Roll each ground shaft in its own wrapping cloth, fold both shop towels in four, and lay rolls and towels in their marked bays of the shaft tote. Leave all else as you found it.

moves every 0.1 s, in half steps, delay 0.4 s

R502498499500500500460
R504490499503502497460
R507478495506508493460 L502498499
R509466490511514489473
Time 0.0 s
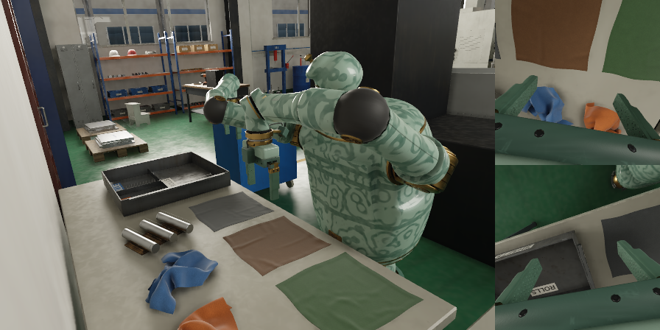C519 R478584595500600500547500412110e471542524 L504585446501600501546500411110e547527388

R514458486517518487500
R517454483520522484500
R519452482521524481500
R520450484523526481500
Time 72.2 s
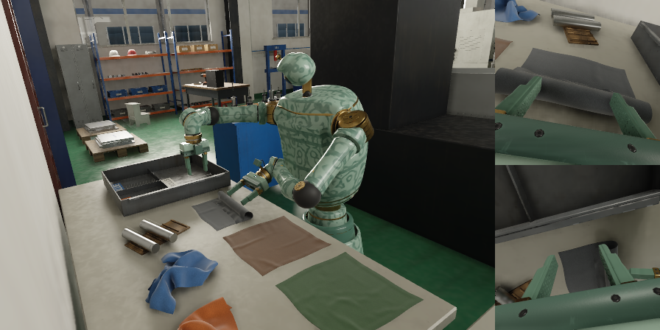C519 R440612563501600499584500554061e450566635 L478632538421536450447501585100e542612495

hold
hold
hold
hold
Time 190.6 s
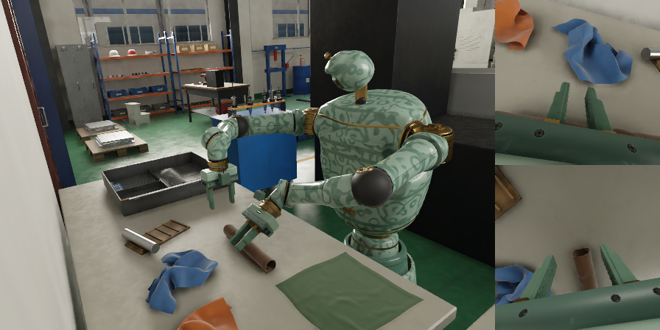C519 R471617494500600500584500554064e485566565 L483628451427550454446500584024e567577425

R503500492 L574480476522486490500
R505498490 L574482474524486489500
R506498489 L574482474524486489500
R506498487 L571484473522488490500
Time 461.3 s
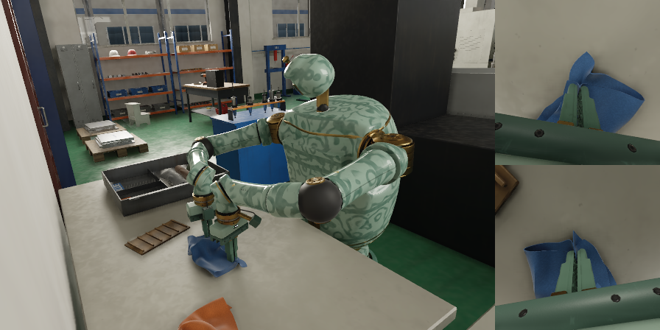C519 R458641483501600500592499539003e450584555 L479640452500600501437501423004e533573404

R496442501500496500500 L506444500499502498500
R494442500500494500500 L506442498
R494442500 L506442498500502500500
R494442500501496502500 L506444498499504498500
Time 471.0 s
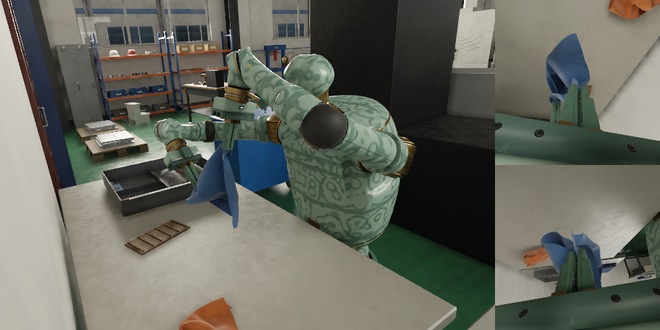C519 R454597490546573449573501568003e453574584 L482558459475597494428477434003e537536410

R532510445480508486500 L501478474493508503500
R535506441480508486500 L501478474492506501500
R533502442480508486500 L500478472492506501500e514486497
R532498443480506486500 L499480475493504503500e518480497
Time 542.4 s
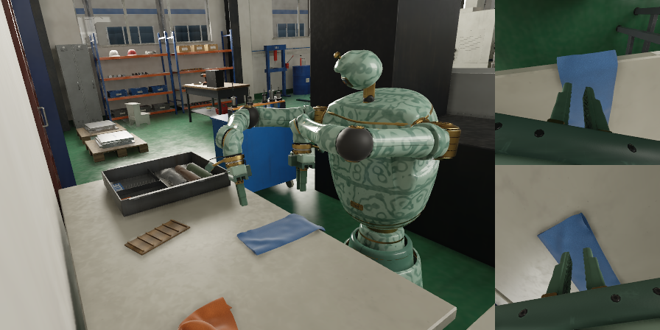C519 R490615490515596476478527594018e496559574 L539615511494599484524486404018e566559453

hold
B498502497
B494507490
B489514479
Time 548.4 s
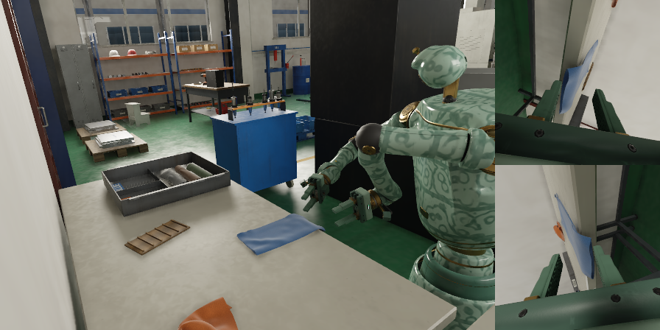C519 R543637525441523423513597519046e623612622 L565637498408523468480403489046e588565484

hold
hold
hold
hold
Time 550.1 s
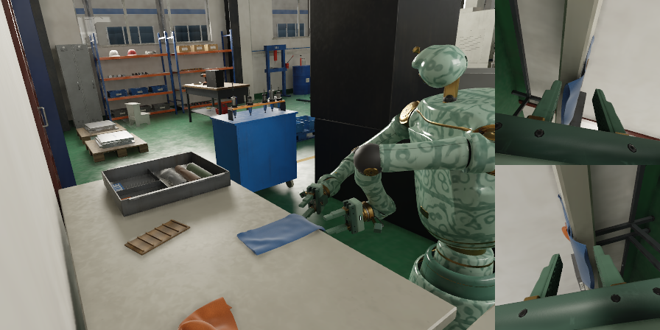C519 R539641518438514423509599511046e622620613 L556640493405515471486401497046e583576471

R499500496 L495498498
hold
R500498500
hold
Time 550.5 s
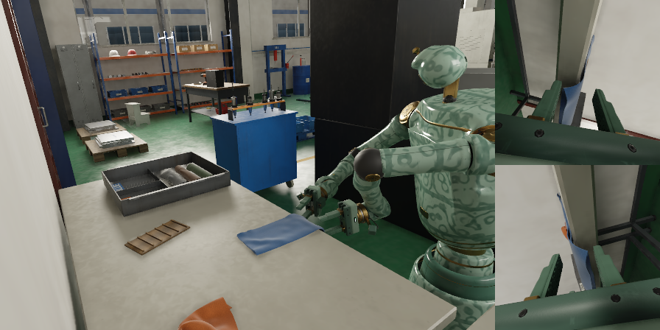C519 R537641515438514422508599511046e620621610 L551641492405514472486401497046e582578465

R500498500500500500460 L502500499500500500460
R502500499500500500460 L502500499500500500460
R502500499500500500468 L503498501500500500474
hold
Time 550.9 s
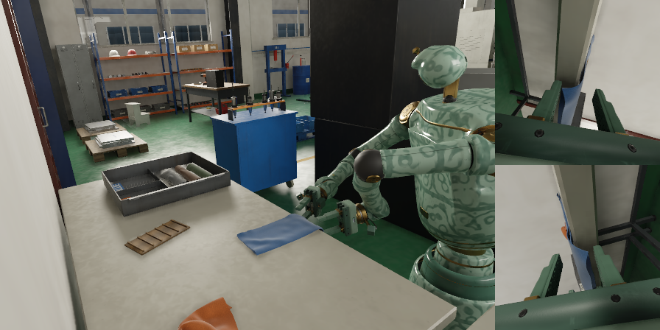C519 R536641514438514423508599511046e619621609 L551641492405514472486401497046e581578464

L500498500
R500502500500500500500
hold
hold
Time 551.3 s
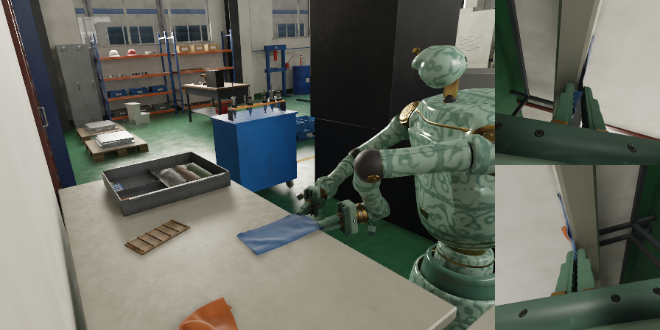C519 R536641514438514422508599511003e619621609 L551641492405514472486401496013e581578465

R503502501
hold
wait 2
L500500500500500500521
hold
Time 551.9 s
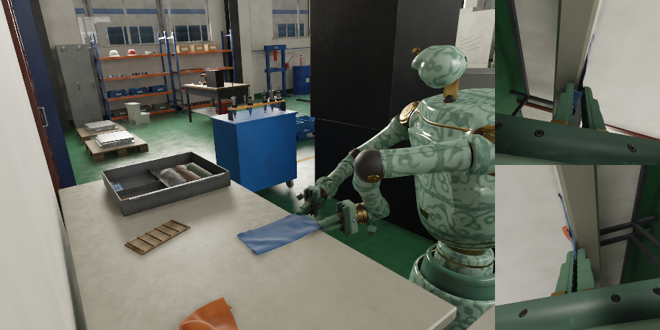C519 R536641514438513422508599511003e619621609 L551641492405514472486401496013e581578465

hold
hold
hold
hold
hold
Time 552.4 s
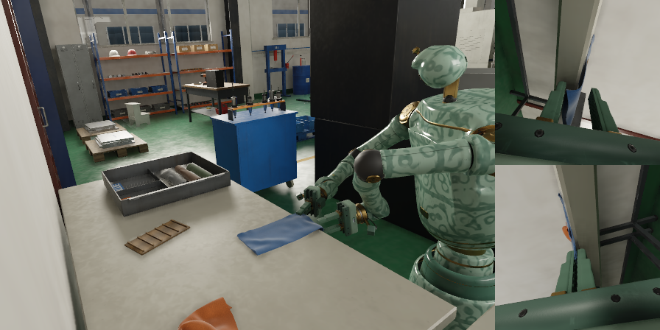C519 R536641514438513422508599511003e619621609 L551641492405514472486401497034e581579464

hold
L502496499
hold
L503494501
L503492503
L503490503
L505490502
L506490504
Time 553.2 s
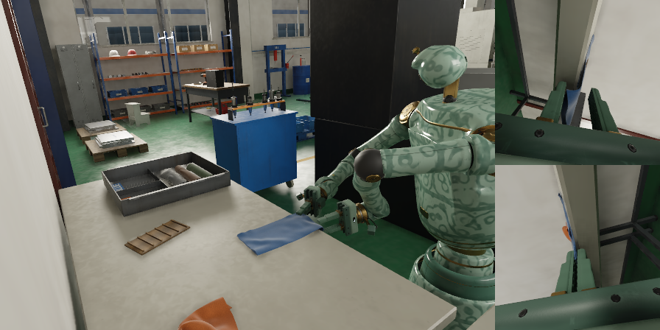C519 R536641514438513422508599511003e619621609 L551640492405514472486401496034e581578464

L506490504
L505492502
L504494500
L503494501
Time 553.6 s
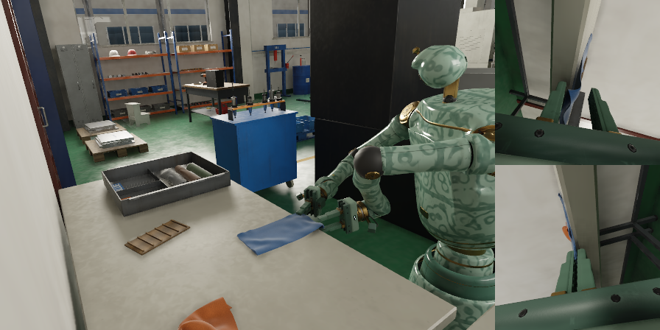C519 R536641514438513422508599511003e619621609 L552638492405514472486401497034e581576465

hold
L501498502
hold
hold
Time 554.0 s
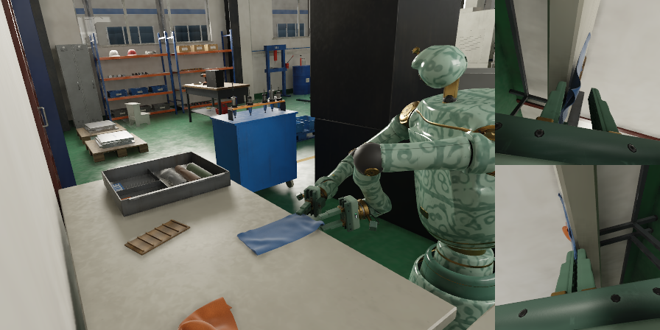C519 R536641514438513422508599511003e619621609 L552637493405514472486401496034e582574467

hold
L503502501500500500490
L503504501
hold
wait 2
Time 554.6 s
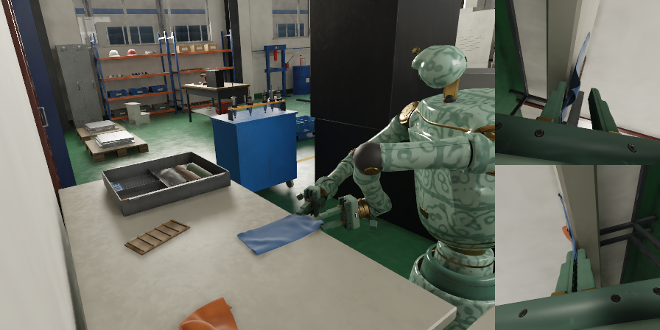C519 R536641514438513422508599511003e619621609 L552637493405514472486401496034e582574467

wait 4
L500500500
hold
hold
hold
L502504499500500500490
L503506501
hold
L500500500
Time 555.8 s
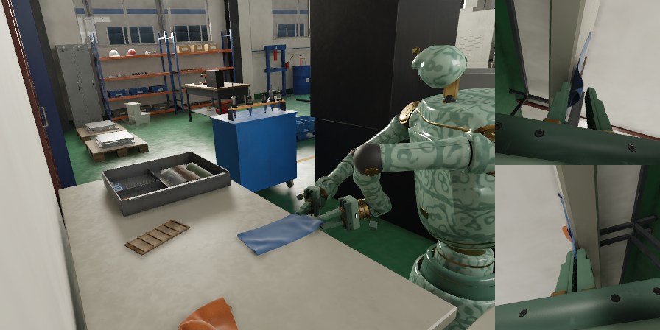C519 R536641514438513422508599511003e619621609 L553637493405514472486401497024e582575468

hold
hold
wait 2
L502504499500500500493
L502508499500500500493
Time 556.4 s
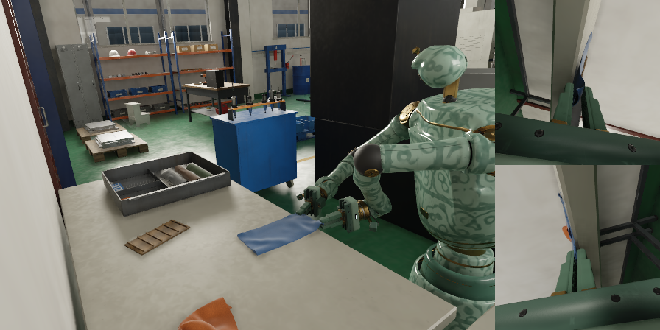C519 R536641514438513422508599511003e619621609 L553638493405514472486401497014e582575468

L500506500500500500495
hold
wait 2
R503494501503500497500 L503490501501500497500e499496492
R503484501 L503480503503500497500e497486486
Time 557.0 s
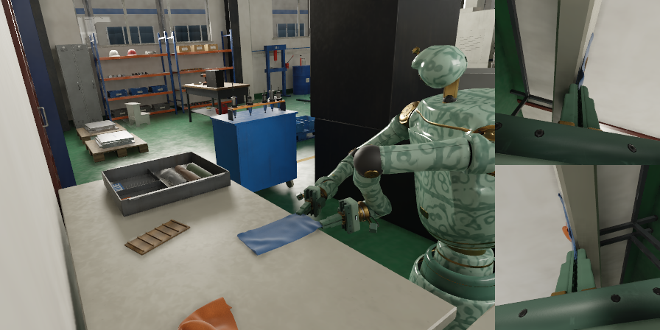C519 R536641514438513422508599511003e619621609 L553640493405514472486401497003e582577468

R503470501504500494500 L503472503504500494500
R503462501505500492500 L504466500503500492500
R503458501508500488500 L502462499506500489500
R503456501509502486500 L502460499509500486500
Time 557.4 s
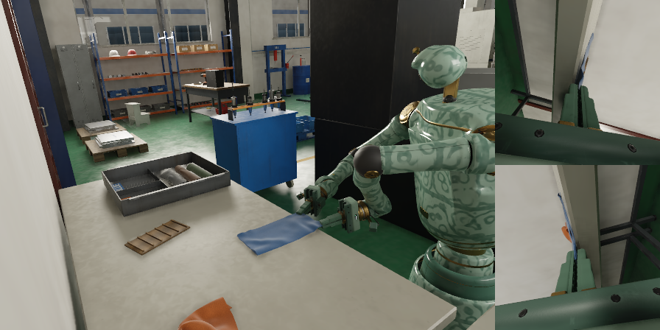C519 R537640514438515423509599512003e619621609 L553638493405516472485401496003e582576467

R502458499511502483500 L500458500511502483500
R499460498512502480500 L497458499512502482500
R497460499512500480500 L497460497512502482500e496486435
R499460498512500480500 L497460497512502480500e500486438
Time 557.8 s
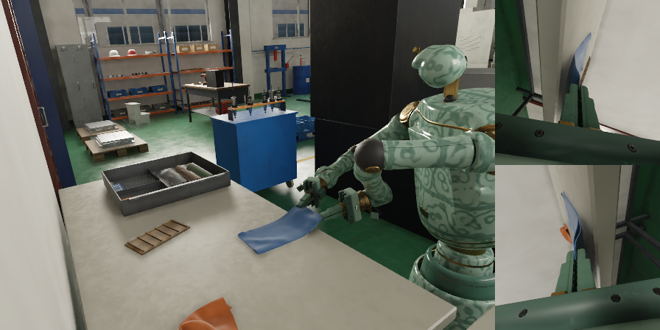C519 R537632515439522424516597516003e618618611 L553631494407523473478403492003e581570462

R499460498513502478500 L497458497512502480500e503482441
R499460498514502480500 L497456499512502480500
R502460499512502480500 L499456498512502482500
R503460501512502480500 L499456498512502480500
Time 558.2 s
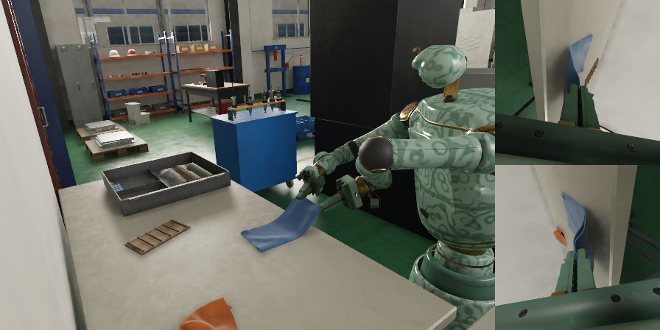C519 R536624514443536427529593523003e613613612 L553623493411538477465408484003e579566450

R504456500511502479500 L502456499512504480500
R505456502511504479500 L501456502512506480500
R506454504512506480500 L501454504512506480500
R507454506512508480500e473442491 L501454504510506481500
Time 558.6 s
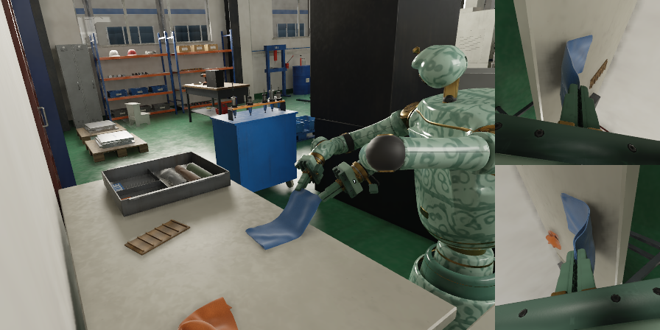C519 R536616514448551431543585530003e606604611 L552614493417552482452415477003e580561438

R507452506510508481500e475440490 L501452504510506481500
R509452507510506481500 L501452504510506481500
R512454508511506479500 L501454504510508481500
R512452510511506479500 L501452504510508481500
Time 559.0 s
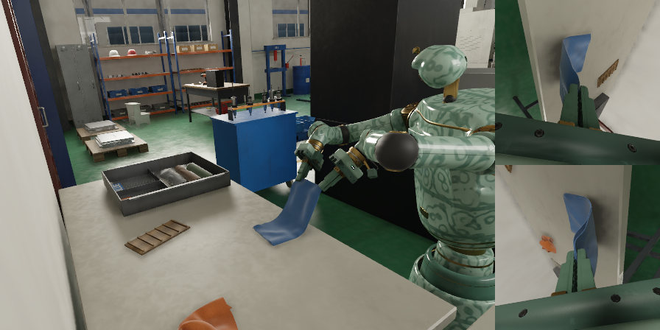C519 R537607515454563438556575535003e600593610 L552605493425565490439425473003e582557429

R512454508510508481500 L504454505509508479500
R512456508508508482500 L504456505509508479500
R513456512508510482500 L503456507508510482500
R514456514507512484500 L504454509507512484500
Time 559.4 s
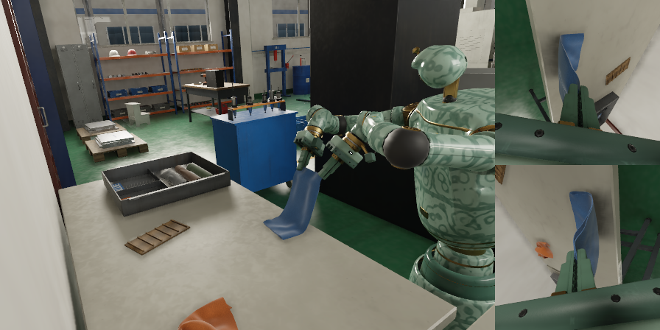C519 R539598517461574445568564537003e595582607 L553595494434575498428436472003e585554423

R517456515505514485500 L506456510505514485500
R520456518505514485500 L507458512505514485500
R522458519505514485500 L506460515505514485500
R523460521505514485500 L508458516506514487500e499492509
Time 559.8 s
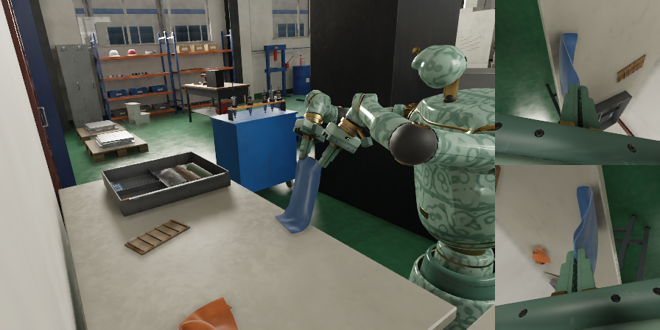C519 R542588519468581452578552535003e592571605 L553586496446584507418449474003e587551420

R523460521505514485500 L509458518504514488500e497492514
R523460521505514485500 L509460518503514486500
R522462519504516488500 L509460518502514489500
R521460520501516491500 L508460516503514490500
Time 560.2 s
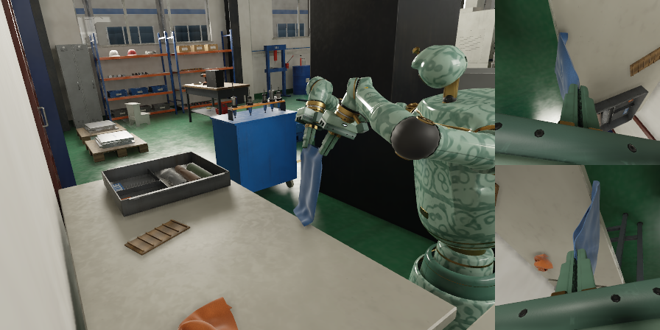C519 R546580523472586458586542529003e593563604 L554577498456589515411459481003e588548420

R523458521501514491500 L511460517501516491500
R524460523501514491500 L510462520501516491500
R524462523501516491500 L510462522501514491500
R526464522501516491500 L510464522501514491500
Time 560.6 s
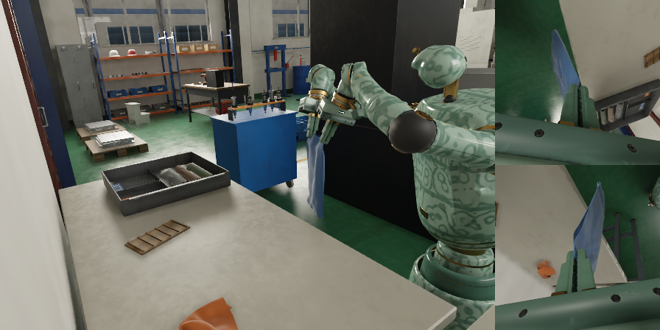C519 R550572527476590463592533520003e594555605 L556569502466592521406468490003e587545423

R525468520501512491500 L510468520502514493500
R521474516502510493500 L509472518502512495500
R515480511500508496500 L508478514500508496500
R512484508500506496500 L506484510500506496500
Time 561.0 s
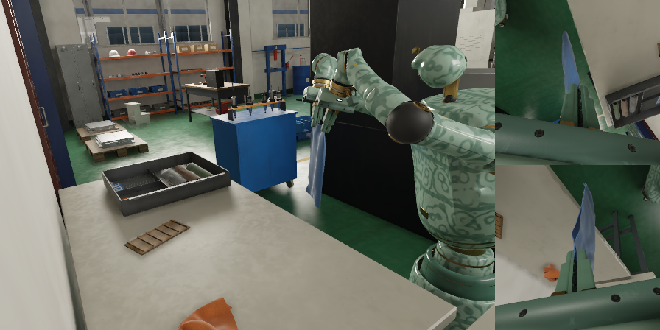C519 R555564532477591466596527509003e596550606 L558561506475594525403474500003e587541428

R508490505 L504492505
hold
hold
hold
